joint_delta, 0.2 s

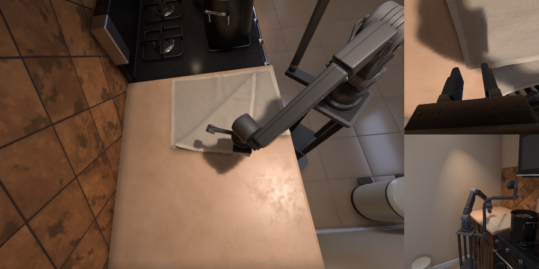R joints 13 29 93 -4 61 45, 432 -164 74, -7 -4 -100, -83 -55 8, 36. Camera 629 -67 704, -21 -33 -92, -66 74 -12

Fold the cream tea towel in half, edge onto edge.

R497510511500479507500
